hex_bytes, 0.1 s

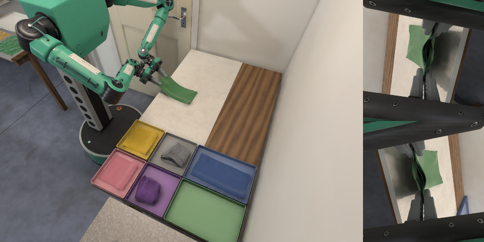R -143 943 1039, 83 52 -20, 47 -85 -22, 3. L -108 943 1113, 69 51 -51, -47 85 22, 4. Base. Camera 1013, 0 79 61, 100 0 0

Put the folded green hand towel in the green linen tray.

80F8C07F384F7FE810FFF80C7487F879A7F37E9FFF800800800
